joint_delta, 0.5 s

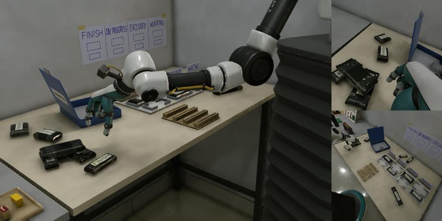R joints 22 2 71 -30 -61 78, 581 -324 87, 32 9 -94, 42 -91 5, 48, tips 15 3 124, 15 90 126, 6 44 74, -10 41 66, -21 39 59. Torso joints 449. Base. Camera 703 575 476, -32 -87 -37, -93 36 -3

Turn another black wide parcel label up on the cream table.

R562498352416580760501t500501500i500499500m500500501r500500499l500500500 B500500500
